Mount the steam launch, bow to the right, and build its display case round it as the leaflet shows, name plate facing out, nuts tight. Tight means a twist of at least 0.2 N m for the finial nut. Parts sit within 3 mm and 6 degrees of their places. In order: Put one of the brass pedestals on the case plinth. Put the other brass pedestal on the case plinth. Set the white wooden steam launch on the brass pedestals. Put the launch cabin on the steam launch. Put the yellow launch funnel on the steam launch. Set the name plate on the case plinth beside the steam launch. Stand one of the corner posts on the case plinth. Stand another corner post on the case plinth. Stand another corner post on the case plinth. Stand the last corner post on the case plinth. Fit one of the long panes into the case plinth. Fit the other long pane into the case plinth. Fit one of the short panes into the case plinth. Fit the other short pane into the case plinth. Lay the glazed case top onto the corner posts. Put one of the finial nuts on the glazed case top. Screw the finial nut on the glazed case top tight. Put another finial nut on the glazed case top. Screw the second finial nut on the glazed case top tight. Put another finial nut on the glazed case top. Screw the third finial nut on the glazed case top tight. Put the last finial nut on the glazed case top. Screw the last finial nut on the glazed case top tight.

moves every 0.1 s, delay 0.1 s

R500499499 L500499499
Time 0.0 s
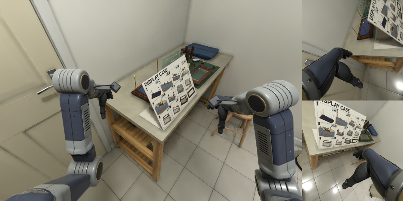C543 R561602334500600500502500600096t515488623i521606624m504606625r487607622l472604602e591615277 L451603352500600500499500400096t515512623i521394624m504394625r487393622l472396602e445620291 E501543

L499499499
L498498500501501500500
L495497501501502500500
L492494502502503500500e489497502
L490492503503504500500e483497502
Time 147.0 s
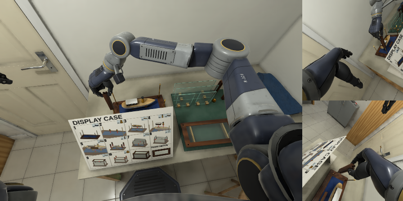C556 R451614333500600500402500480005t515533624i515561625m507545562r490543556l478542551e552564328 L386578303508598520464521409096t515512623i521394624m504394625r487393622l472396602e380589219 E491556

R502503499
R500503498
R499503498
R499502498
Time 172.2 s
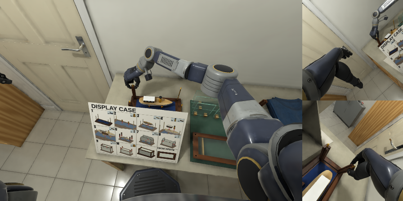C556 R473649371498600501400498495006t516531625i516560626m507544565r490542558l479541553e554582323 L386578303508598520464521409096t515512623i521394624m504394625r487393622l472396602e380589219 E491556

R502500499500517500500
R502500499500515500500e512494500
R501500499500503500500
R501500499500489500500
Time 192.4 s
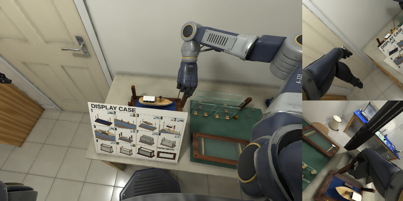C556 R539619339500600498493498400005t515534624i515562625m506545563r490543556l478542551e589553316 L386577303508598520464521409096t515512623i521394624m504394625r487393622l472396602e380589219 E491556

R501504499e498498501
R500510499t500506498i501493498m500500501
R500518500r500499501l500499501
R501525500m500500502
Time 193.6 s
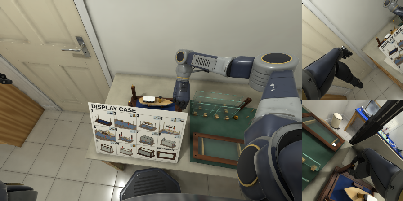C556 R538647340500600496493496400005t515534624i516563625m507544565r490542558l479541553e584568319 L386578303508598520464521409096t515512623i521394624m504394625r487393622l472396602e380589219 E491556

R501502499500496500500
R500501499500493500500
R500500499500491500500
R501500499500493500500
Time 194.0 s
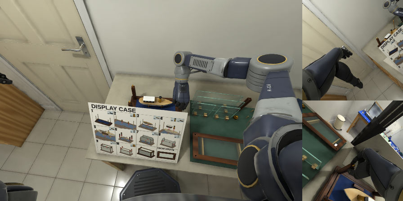C556 R538649340501600496501496400005t515534624i516563625m507544566r490542558l479541553e582569319 L386578303508598520464521409096t515512623i521394624m504394625r487393622l472396602e380589219 E491556

R501500499501503500500
R501500499500513500500e507500497
R502500499500517500500
R502500500500515500500
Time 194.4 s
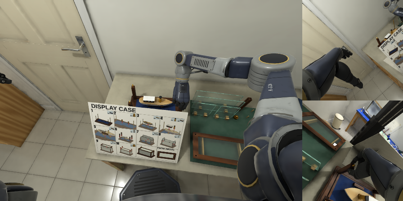C556 R538648340500600496496496400005t515534624i516562625m507544566r490542558l479541553e583569319 L386578303508598520464521409096t515512623i521394624m504394625r487393622l472396602e380589219 E491556

R501501499500503500500
R500501499500489500500
R500501499500483500500
R500500499500485500500e487496507
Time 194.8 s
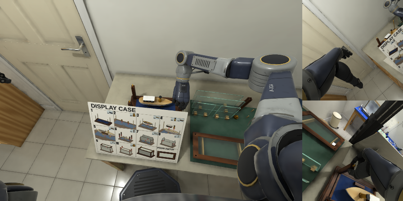C556 R538648340501600496495496400005t515534624i516563625m507544566r490542558l479541553e584569319 L386577304508598520464521409096t515512623i521394624m504394625r487393622l472396602e379589220 E491556

R501500499500497500500
R501500499500511500500
R502500499500517500500
R502500499500515500500
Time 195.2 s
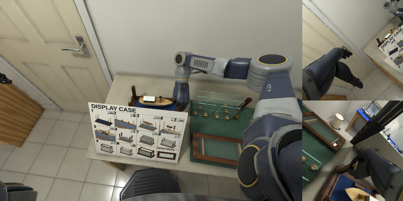C556 R538649340501600495492496400005t515534624i516563626m507544566r490542558l479541553e583569319 L386578303508598520464521409096t515512623i521394624m504394625r487393622l472396602e380589219 E491556

R501501499500503501500
R500502499501491501500e492498505
R500501499501490500500
hold
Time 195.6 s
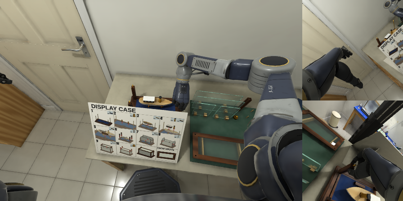C556 R538650340500600496492496400005t515534624i516563626m507544566r490542558l479541553e584570318 L386578304508598520464521409096t515512623i521394624m504394625r487393622l472396602e380589219 E491556

R501500499
hold
hold
hold
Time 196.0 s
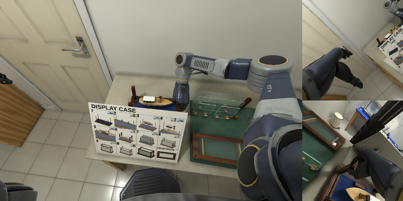C556 R538650340500600496494496400005t515534624i516563626m507544566r490542558l479541553e583570319 L386578303508598520464521409096t515512623i521394624m504394625r487393622l472396602e380589219 E491556

Rt500502499i500497499
Rt500501500i500499500
Rt500499500i500502500
Rt500497500i500503500
Rt500496500i500504500
Rt500493500i500505500m500500502r500500502l500500502
Ri500502500m500498504r500499505
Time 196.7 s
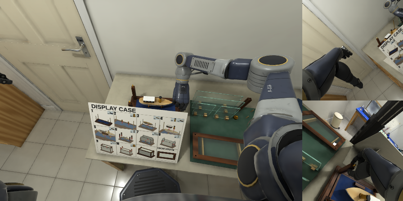C556 R538650340500600496494496400011t515530624i516567626m507544566r490542558l479541553e583570319 L386578303508598520464521409096t515512623i521394624m504394625r487393622l472396602e380589219 E491556

Rm500498504l501497503
Rm500499504r500499504l501498503
Rr500499503l500499504
R501498499m500500502r500500502
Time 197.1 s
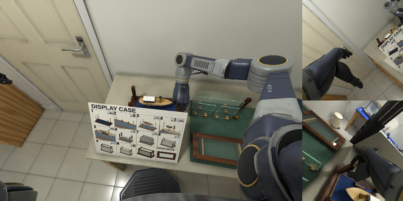C556 R538650340500600496494496400015t515525624i516568626m507542571r490541564l479539557e583570319 L386578303508598520464521409096t515512623i521394624m504394625r487393622l472396602e380589219 E491556

R501496499m500501502r500500502l500500502
R501490499
R501481499500501500500i499500500
R503477500500504500500m500501501
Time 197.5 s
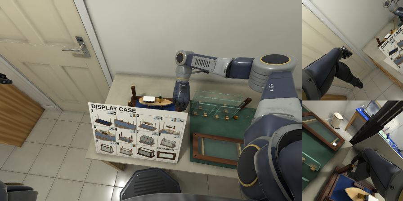C556 R538647340500600496493496400015t515525624i516568626m507543573r490541566l479539559e584569319 L386578303508598520464521409096t515512623i521394624m504394625r487393622l472396602e380589219 E491556

R507477500500508500500e511486496
R513481501500514500500
R517487503500521500500
R521492504501526500500
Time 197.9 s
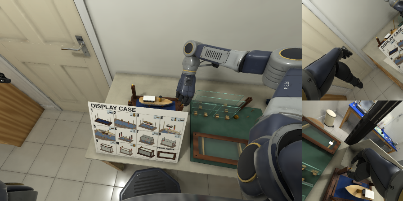C556 R542636341500600496477496403016t515525624i515569626m507544574r490541566l479539559e590562316 L386577303508598520464521409096t515512623i521394624m504394625r487393622l472396602e380589220 E491556

R524495503501528500500e527498479
R525496503502528500500e527497476
R526496504502529500500e527498473
R526496504502529500500t500499500i500501500e524498474
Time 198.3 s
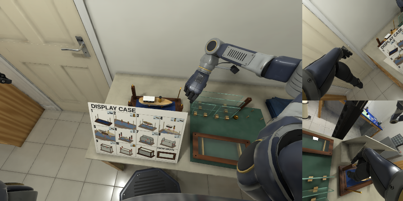C556 R551635343499600498442498418016t515525624i515569626m507544574r490541566l479539559e602562306 L386578303508598520464521409096t515512623i521394624m504394625r487393622l472396602e380589219 E491556

R527495504502528499500e523496471
R528495504503528498500t500497500i500502500e521495472
R529495505503529498500e519495471
R530494505502529498500e516495473
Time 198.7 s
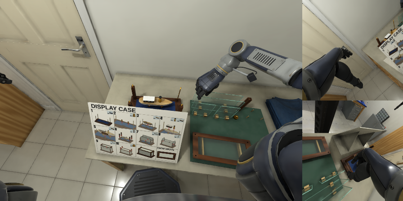C556 R563633345501600502413502451018t515524624i515570626m507544574r490541566l479539559e612560294 L386578304508598520464521409096t515512623i521394624m504394625r487393622l472396602e379589220 E491556

R531494505502528497500e514493473
R532496505501528497500e512495475
R533495507501529498500e510494475
R533496507501529498500e508493477
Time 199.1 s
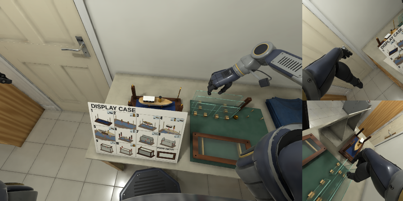C556 R577631348506600502400506494020t515522624i515571626m507544574r490541566l479539559e619558282 L386578304508598520464521409096t515512623i521394624m504394625r487393622l472396602e379589220 E491556

R534498506501528498500e506493482
R534500506501528499500e505495483
R534501506500528500500e504497484
R533502506500529501500e503497487
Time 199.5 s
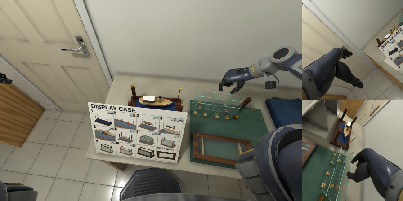C556 R592631352509600500408508538020t515522624i515571626m507544574r490541566l479539559e622555272 L386578304508598520464521409096t515512623i521394624m504394625r487393622l472396602e379589220 E491556

R533504506501529502500e503499485
R533507504502528502500e503502485
R531509502502528502500e502500487
R531510502502529502500e502501490
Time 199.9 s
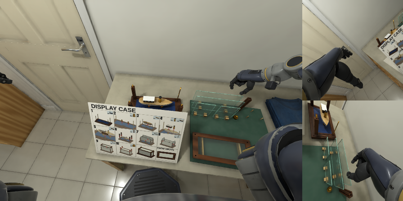C556 R609633355505600497437505578020t515522624i515571626m507544574r490541566l479539559e623555266 L386578304508598520464521409096t515512623i521394624m504394625r487393622l472396602e379589220 E491556

R530511501502529502500e501498490
R530514499502528502500e500495494
R531515497502528501500
R531513497502527500500
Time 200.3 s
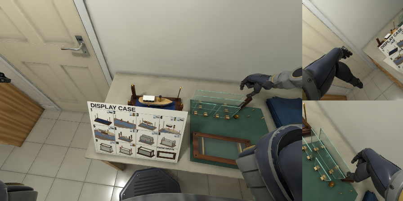C556 R622638355500600499477501597020t515522624i515571626m507544574r490541566l479539559e624553262 L386576304508598520464521409096t515512623i521394624m504394625r487393622l472396602e379588220 E491556

R528514496501525500500
R522512497501519500500
R515508498500513500500
R508505498500507499500
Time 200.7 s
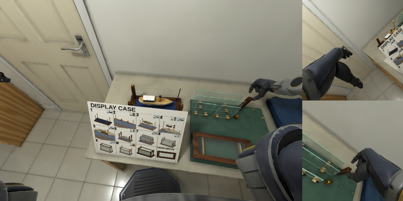C556 R633644355499600500511500599020t515522624i515571626m507544574r490541566l479539559e623550264 L386576304508598520464521409096t515512623i521394624m504394625r487393622l472396602e379588220 E491556

R503501498
hold
R500499499500500500500
hold
hold
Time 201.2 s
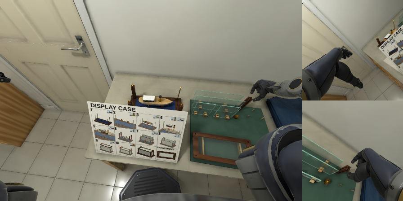C556 R635644354500600500515500599020t515522624i515571626m507544574r490541566l479539559e623549265 L386576304508598520464521409096t515512623i521394624m504394625r487393622l472396602e379588220 E491556

R500499499
hold
R499499499
R499499499
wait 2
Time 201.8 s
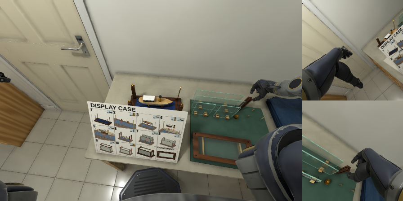C556 R635644354500600500515500599020t515522624i515571626m507544574r490541566l479539559e623549265 L386576304508598520464521409096t515512623i521394624m504394625r487393622l472396602e379588220 E491556

R500502499
R500506499500501500500
R500510499
R500513499
R500512499
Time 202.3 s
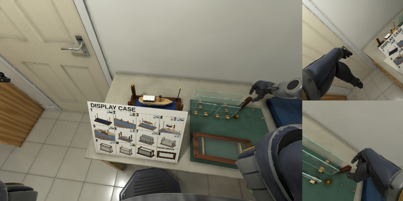C556 R635647354500600500516500599020t515522624i515571626m507544574r490541566l479539559e623550266 L386576304508598520464521409096t515512623i521394624m504394625r487393622l472396602e379588220 E491556

R500510499
R500506498
R500503499
hold
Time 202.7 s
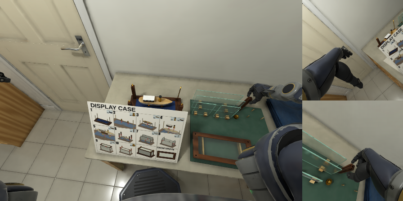C556 R635652354500600500516500599020t515522624i515571626m507544574r490541566l479539559e623554267 L386576304508598520464521409096t515512623i521394624m504394625r487393622l472396602e379588220 E491556

R499500499
Rt500505500i500494500
Rt500506500
Ri500493500
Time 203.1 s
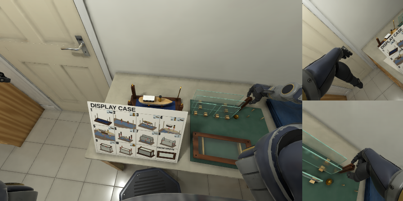C556 R635652354500600500516500599016t515525624i515568626m507544574r490541566l479539559e623555267 L386576304508598520464521409096t515512623i521394624m504394625r487393622l472396602e379588220 E491556

Rt500505500i500493500
Rt500504500i501493500
Rt500504500i501493500
Rt500501500i500497499
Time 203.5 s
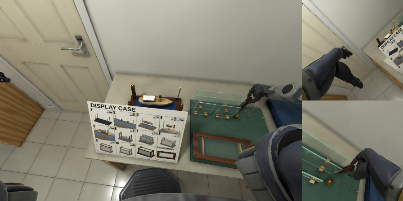C556 R635652354500600500516500599008t515530625i515561626m507544574r490541566l479539559e623554267 L386576304508598520464521409096t515512623i521394624m504394625r487393622l472396602e379588220 E491556

Rt501506498i501493497m500500499r500500499l500500499
Rt501510497i502491496m500500497r500500497l501500497
R500498499
R500496499m500500497r500500497l501501497
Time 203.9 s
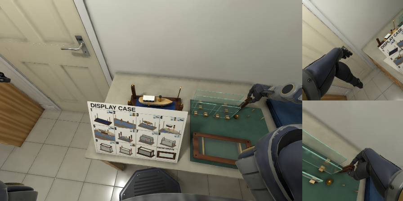C556 R635652354500600500516500599006t515530624i516559625m507544572r490541564l479539557e623554267 L386576304508598520464521409096t515512623i521394624m504394625r487393622l472396602e379588220 E491556

R500492499i501491498m500500497r500500497
R500488499m500500497r500500497l500500498
R500485499m500500497r500500497l500500498
R500484499
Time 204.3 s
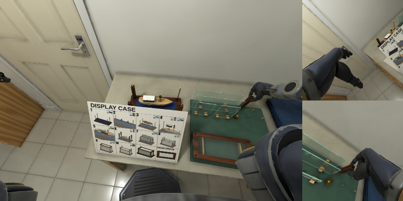C556 R635649354500600500516500599006t515531624i516559626m507544569r490540561l479540555e623552266 L386576304508598520464521409096t515512623i521394624m504394625r487393622l472396602e379588220 E491556

R500486499m500500497r500501497l500501498e498486501
R500490499e498488502
R500494499m500500497l500501498e499495500
Rm500500497r499501498e500500500
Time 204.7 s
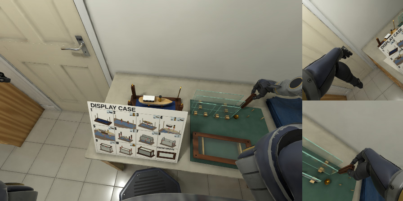C556 R635643354500600500516500599006t515530624i516559626m507544565r491541558l479541552e622547266 L386576304508598520464521409096t515512623i521394624m504394625r487393622l472396602e379588220 E491556

hold
hold
R499497499
R499493499
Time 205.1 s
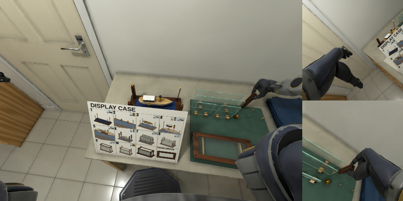C556 R635643354500600500516500599006t515530624i516559626m507544563r490542556l478541551e622547266 L386576304508598520464521409096t515512623i521394624m504394625r487393622l472396602e379588220 E491556

R500489499
R500487499
R500488499
R500491499
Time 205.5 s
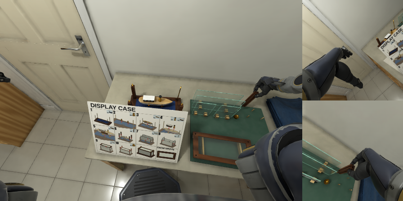C556 R635638354500600500516500599006t515530624i516559626m507544563r490542556l478541551e622544265 L386576304508598520464521409096t515512623i521394624m504394625r487393622l472396602e379588220 E491556

hold
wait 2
R500499499
hold
Re502507495
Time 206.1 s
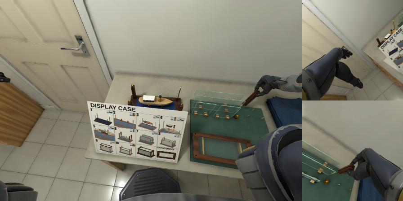C556 R635637354500600500516500599006t515530624i516559626m507544563r490542556l478541551e622543264 L386576304508598520464521409096t515512623i521394624m504394625r487393622l472396602e379588220 E491556

R499499499e505518488
Re505523484
Re504526485
Re503530485
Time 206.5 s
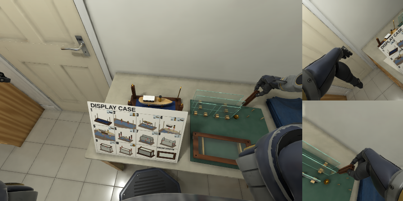C556 R635637354500600500516500599006t515530624i516559626m507544563r490542556l478541551e624549260 L386576304508598520464521409096t515512623i521394624m504394625r487393622l472396602e379588220 E491556

Re501533487 Le500500501
Re499537488
Re497537490
Re495537493
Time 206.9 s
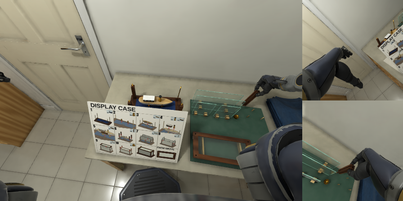C556 R635637354500600500516500599006t515530624i516559626m507544563r490542556l478541551e624564254 L386576304508598520464521409096t515512623i521394624m504394625r487393622l472396602e379588220 E491556

Re492540496
Re490538499
Re488537502
Re488532503
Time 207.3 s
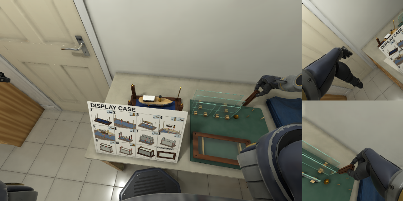C556 R635637354499600500516500599006t515530624i516559626m507544563r490542556l478541551e621581251 L386576304508598520464521409096t515512623i521394624m504394625r487393622l472396602e379588220 E491556

hold
R500499499t502509498m500501500r500501499l500501500
hold
hold
